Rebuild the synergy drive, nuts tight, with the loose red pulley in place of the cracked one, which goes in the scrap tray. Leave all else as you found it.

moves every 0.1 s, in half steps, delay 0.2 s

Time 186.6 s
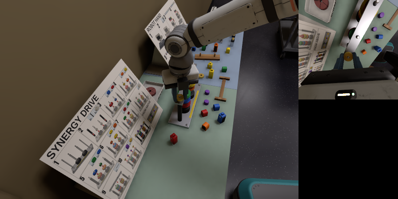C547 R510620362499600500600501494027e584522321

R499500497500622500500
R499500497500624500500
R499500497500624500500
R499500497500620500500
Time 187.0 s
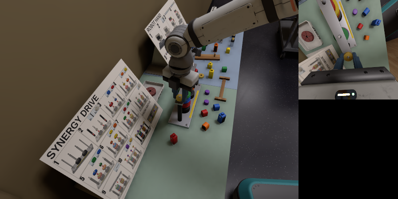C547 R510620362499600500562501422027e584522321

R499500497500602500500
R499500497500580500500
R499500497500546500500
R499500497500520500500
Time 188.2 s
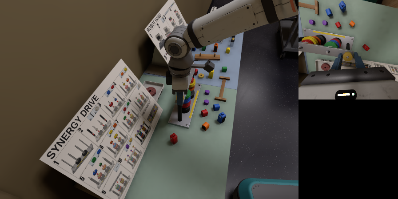C547 R510620361499600500488500401037e584522321

R500498500500444500500
R500500500500414500500
R502500501500394500500
R502500501500382500500
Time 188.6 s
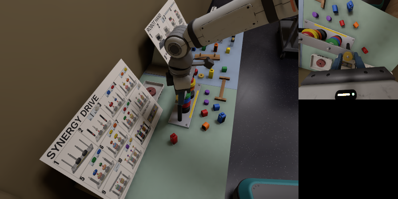C547 R510620361499600501522501402037e584522321

R500498500500378500500
R500498500500378500500
R500498500500380500500
R500498500500380500500
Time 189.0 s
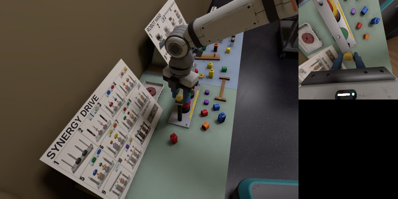C547 R510620361499600501587501450037e584522321

R500500500500378500500
R500500500501378498500
R503500499501378498500
R501498498500380500500
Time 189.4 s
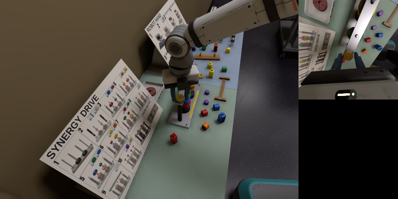C547 R510620361499600501595501530037e584522321

R500500500500380500500
R500500500500378500500
R500500500501378498500
R500498500500378500500
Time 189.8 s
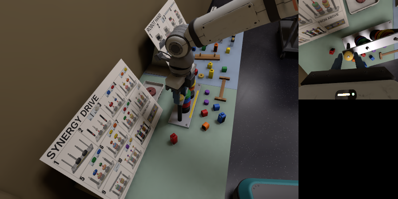C547 R510620361499600501541500591037e584522321

R500500500500380500500
R502500501500380500500
R502500501501378498500
R500498500500378500500
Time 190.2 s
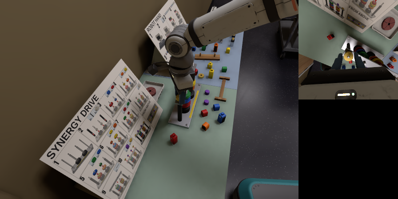C547 R510620361499600500460499592037e584522321

R500500500500378500500
R500500500500380500500
R500500500500380500500
R500500500500378500500
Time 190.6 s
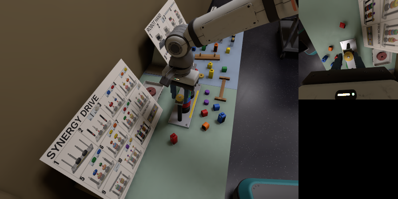C547 R510620361499600500405499532037e584522321

R500498500500382500500
R500498500500398500500
R500498500500422500463
R500500500500454500500
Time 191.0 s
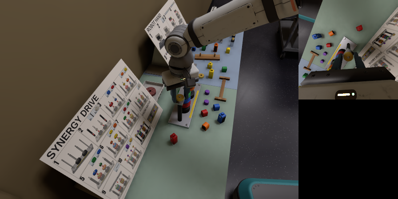C547 R510620361499600500411500455037e584522321

hold
hold
R500500500500506500500
R500500500499528502500
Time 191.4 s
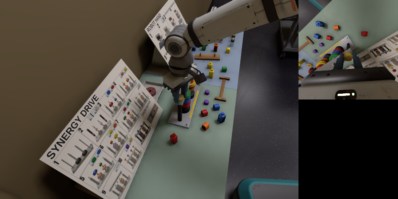C547 R510620361500600500422500438027e584522321

R500500500499554502500
R500500500500586500500
R500500500500608500500
R500500500500618500500
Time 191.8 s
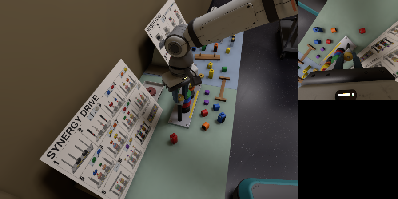C547 R510620361499600500405499467027e584522321

R500500500500620500500
R500500500502622501500
R502500501502622501500
R502500501500622500500
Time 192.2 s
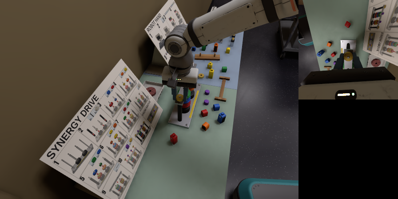C547 R510620361499600500412499547027e584522321

R503500499500622500500
R503500499500622500500
R503500499500620500500
R503500499500620500500
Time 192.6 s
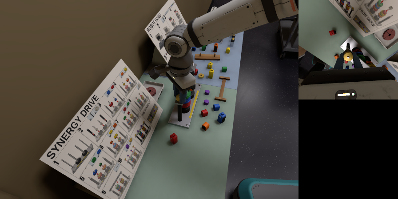C547 R510620361499600500476500597027e584522321

R503500499500622500500
R503500499500622500500
R503500497500622500500
R503500497500620500500
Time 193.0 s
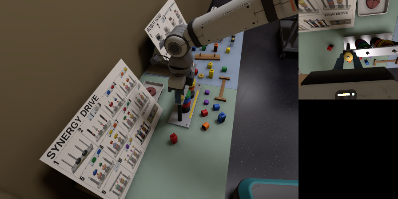C547 R510620362499600500556500583027e584522321

R503500497500620500500
R501500496500622500500
R501500496500622500500
R501500496500622500500
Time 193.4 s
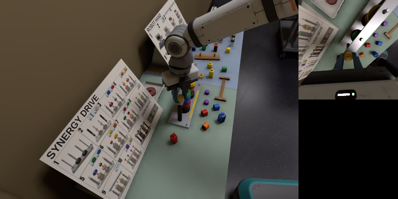C547 R510620362499600500599501514027e584522321

R501500496500620500500
R501500496500622500500
R501500496500622500500
R500500496500622500500
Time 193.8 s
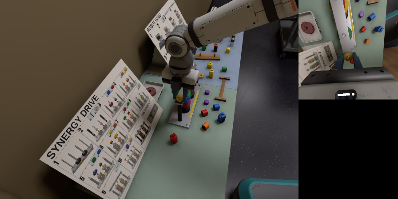C547 R510620362499600500577501436027e584522321

R499500497500618500500
R499500497500600500500
R499500497500578500500
R499500497500546500500
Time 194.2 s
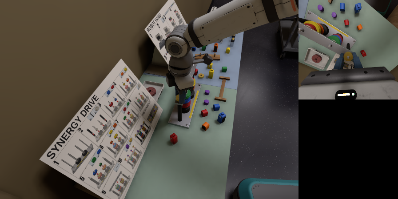C547 R510620361499600500508500400027e584522321

hold
hold
hold
R499500497500500500510
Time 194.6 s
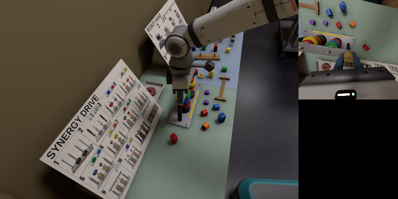C547 R510620361499600500488500401027e584522321

hold
hold
R500500500500498500500
R502500501500484500500
R502500501500460500500
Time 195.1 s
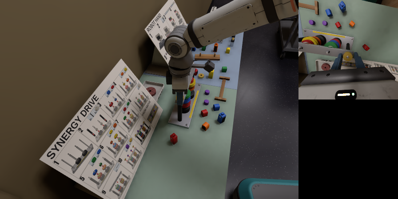C547 R510620361499600500488500401037e584522321

R500498500500428500500
R500498500500402500500
R500500500500386500500
R500500500500380500500
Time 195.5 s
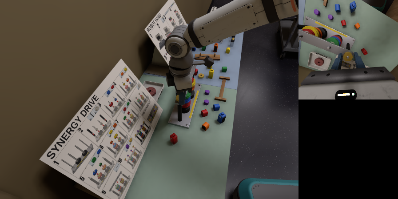C547 R510620361499600500531501405037e584522321

R500500500500378500500
R500500500500378500500
R500500500500378500500
R500500500500378500500
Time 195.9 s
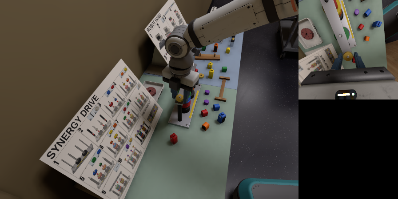C547 R510620361499600501591501459037e584522321

R500498500500380500500
R502498501501380498500
R502500501501378498500
R500500500500378500500
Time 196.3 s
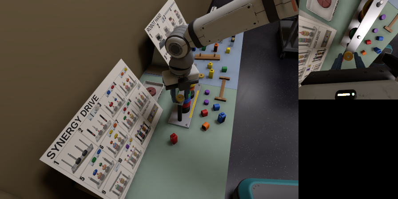C547 R510620361499600501592501540037e584522321

R500500500500380500500
R500498500500380500500
R501500498500378500500
R500500500500378500500
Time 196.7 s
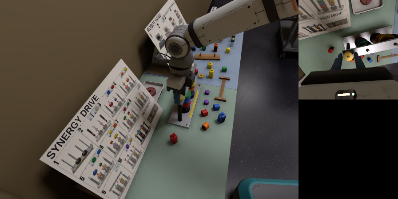C547 R510620361499600501532500595037e584522321

R500500500501378498500
R500500500501380498500
R500500500500380500500
R500498500500378500500
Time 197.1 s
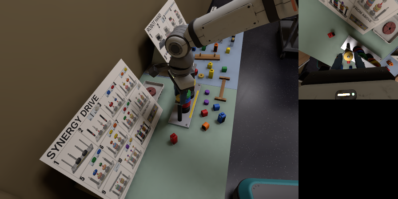C547 R510620361499600500451499587037e584522321

R502498501500378500500
R500500500500378500500
R500500500500380500500
R500500500500380500500
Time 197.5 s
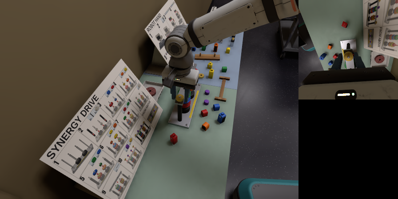C547 R510620361499600500402499522037e584522321

R501500498500390500500
R500500500500408500500
R500498500500438500463
R500498500500470500500
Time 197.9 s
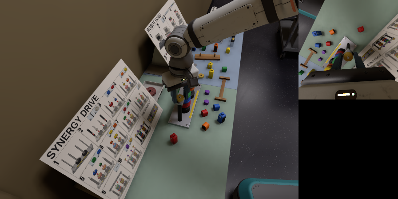C547 R510620361499600500414500449037e584522321

hold
hold
R500500500500500500500
hold
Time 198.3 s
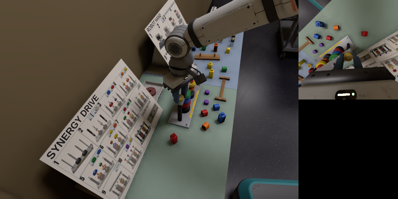C547 R510620361499600500421500438027e584522321

R500500500500514500500
R500500500500540500500
R500500500499572502500
R500500500499598502500
R500500500500614500500
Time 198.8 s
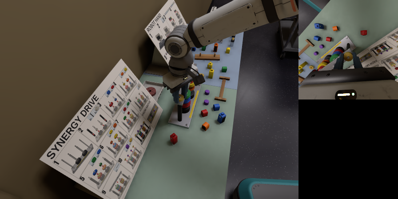C547 R510620361499600500412500453027e584522321

R500500500500620500500
R500500500500622500500
R502500501500622500500
R502500501500622500500
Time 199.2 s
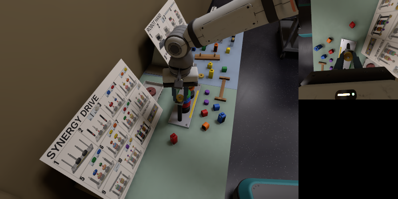C547 R510620361499600500404499528027e584522321

R502500501500620500500
R503500499500620500500
R503500499500622500500
R503500499500622500500
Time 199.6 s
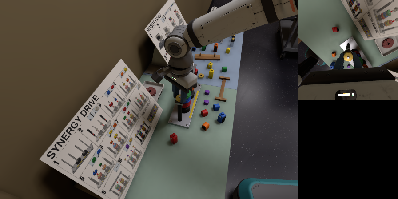C547 R510620361499600500456499590027e584522321

R503500499500622500500
R503500497500622500500
R503500497500622500500
R503500497500620500500
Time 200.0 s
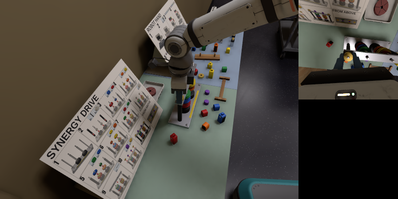C547 R510620362499600500538500593027e584522321

R503500497500620500500
R503500497500622500500
R501500496500622500500
R501500496500622500500
